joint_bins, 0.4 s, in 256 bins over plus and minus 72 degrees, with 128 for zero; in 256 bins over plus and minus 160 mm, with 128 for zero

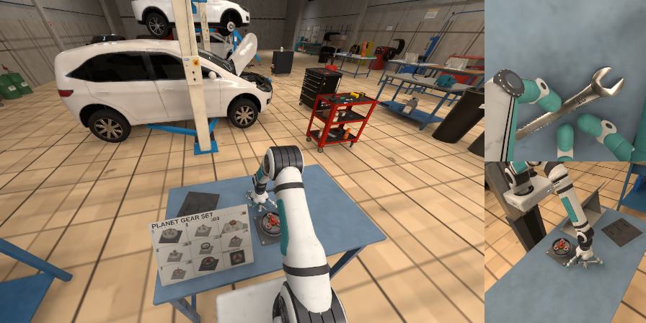R joints 7 53 95 -7 29 -133, 627 -87 2, 6 -6 -100, -65 75 -9, 26, tips 0 -21 133, 112 -36 129, 12 17 133, -12 17 133, -113 -37 129. Torso joints 805. Base. Camera 27 167 883, 76 -18 -63, -23 -97 0

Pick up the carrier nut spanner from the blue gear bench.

131 133 117 142 143 113 42 128 128 128 128 128 128 128 128 128 128 128 128 127 128 127 128 128 128 128
